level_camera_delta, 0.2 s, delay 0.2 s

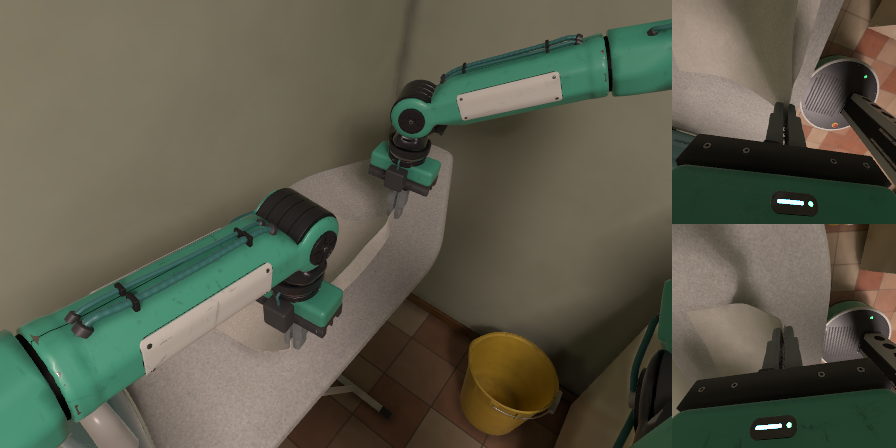R 143 535 614, -1 100 1, 86 1 -51, 3. L -24 535 336, 0 100 0, 86 0 -51, 3. Camera 1524, 4 69 73, 100 -6 0

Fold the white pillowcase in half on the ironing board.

R488503509500500499502 L484503511500500500502
